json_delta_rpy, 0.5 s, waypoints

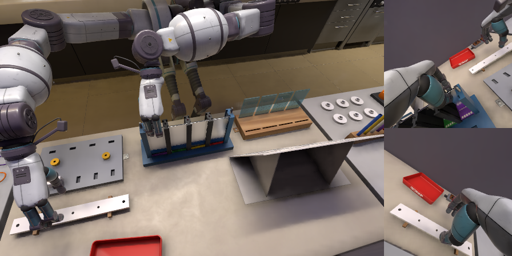R 820 -722 102, 3 0 -100, 98 -18 3, 59, tips 22 19 153, 30 98 155, 5 98 154. L 722 -404 164, 6 -2 -100, -98 20 -6, 0, tips 22 -46 153, 30 -67 154, 6 -67 154. Camera 1136 -459 669, -57 27 -78, 40 91 2

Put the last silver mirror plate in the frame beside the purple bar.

{"right": {"position": {"x": 0.6, "y": 0.2, "z": -0.6}, "thumb": {"thumb_x": 0.1, "thumb_y": -0.3, "thumb_z": 0.0}}, "left": {"position": {"x": -0.2, "y": 0.9, "z": -4.8}, "thumb": {"thumb_x": 1.4, "thumb_y": -11.7, "thumb_z": -3.6}, "index": {"index_x": -0.1, "index_y": 6.9, "index_z": -2.5}, "middle": {"middle_x": 0.1, "middle_y": 2.9, "middle_z": -1.4}}}
